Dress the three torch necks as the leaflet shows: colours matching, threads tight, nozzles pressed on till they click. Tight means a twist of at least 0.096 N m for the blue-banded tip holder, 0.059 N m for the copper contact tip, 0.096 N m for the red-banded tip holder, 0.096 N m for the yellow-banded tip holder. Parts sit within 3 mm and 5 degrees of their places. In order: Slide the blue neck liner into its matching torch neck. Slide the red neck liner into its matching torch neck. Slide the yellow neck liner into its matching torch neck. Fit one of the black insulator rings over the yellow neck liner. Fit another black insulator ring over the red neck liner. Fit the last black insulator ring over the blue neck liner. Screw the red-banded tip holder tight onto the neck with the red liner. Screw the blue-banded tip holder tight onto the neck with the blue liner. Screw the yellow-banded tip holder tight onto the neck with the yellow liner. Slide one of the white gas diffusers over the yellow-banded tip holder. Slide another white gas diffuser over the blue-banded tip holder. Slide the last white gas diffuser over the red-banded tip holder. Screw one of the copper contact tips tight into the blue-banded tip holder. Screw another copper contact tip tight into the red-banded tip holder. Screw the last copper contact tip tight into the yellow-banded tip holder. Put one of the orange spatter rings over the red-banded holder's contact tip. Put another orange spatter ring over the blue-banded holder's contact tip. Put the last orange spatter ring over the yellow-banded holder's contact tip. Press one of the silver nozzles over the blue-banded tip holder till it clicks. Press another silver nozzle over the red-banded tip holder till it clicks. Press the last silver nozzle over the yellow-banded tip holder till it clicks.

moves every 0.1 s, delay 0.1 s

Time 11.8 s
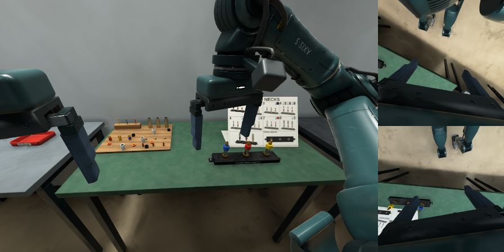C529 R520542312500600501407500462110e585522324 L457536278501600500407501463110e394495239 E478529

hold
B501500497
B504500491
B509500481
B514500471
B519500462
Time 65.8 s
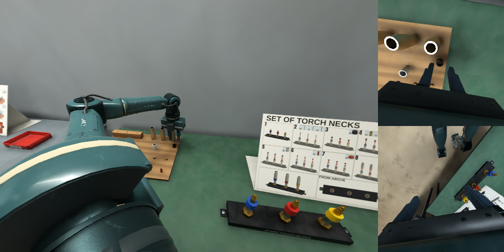C531 R584540240501600500435500576110e617521182 L482608391500600500597500476035e425545343 E550532

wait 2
L499507499
L497513498
L497517498
L499517500
L500515500
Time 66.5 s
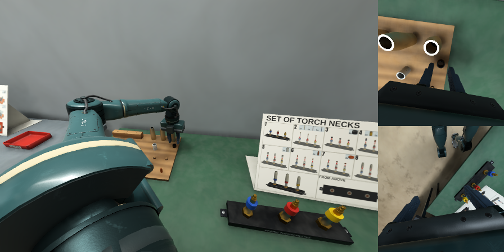C531 R584540240501600500435500576110e617521182 L482612391500600500597500476035e425545342 E550532

L500512500
L500508500
L499505500
L500503500
L500501500
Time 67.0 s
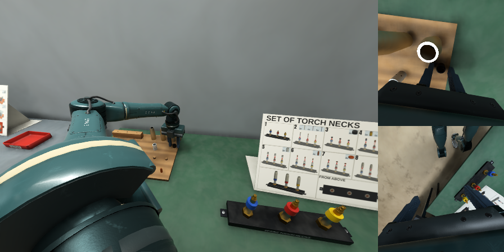C531 R584540240501600500435500576110e617521182 L482618391500600500597500476035e426546343 E550532

hold
L500499500500500500475
hold
L500500500
hold
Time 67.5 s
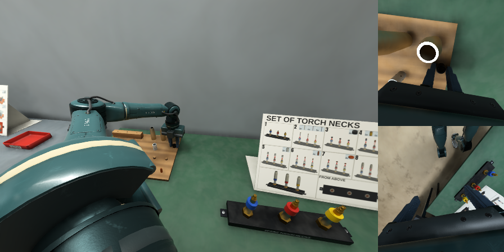C531 R584540240501600500435500576110e617521182 L482618391500600500597500476021e426546343 E550532

L500499500
L500493500
L500486500
L500479500
L500477500
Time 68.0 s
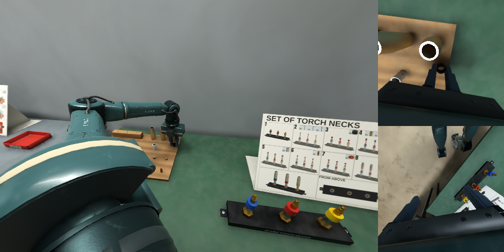C531 R584540240501600500435500576110e617521182 L482615391500600500597500476020e425546342 E550532

L500481500
L500488500
L500494500
hold
hold
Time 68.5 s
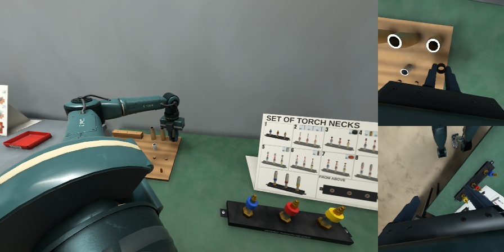C531 R584540240501600500435500576110e617521182 L482607391500600500597500476020e424545342 E550532

hold
L509498493
L519496484
L530493474
L536492468
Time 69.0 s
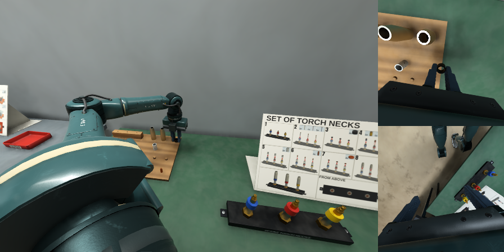C531 R584540240501600500435500576110e617521182 L487606386500600500597500476020e425545342 E550532

Re500500500 L540491464e516495510
L541491463e520493512
L542489463
L541491463
L542491463
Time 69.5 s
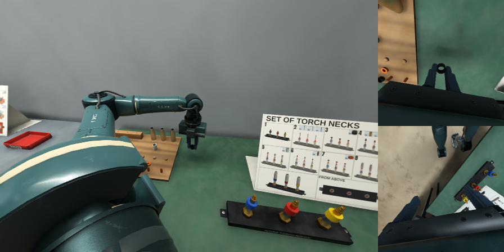C531 R584540240501600500435500576110e617521182 L508601368500600501597500476020e434543348 E550532

L542491464
L542491465e539491512
L543491465e543488510
L543490466e545490508
L543490466e549492505
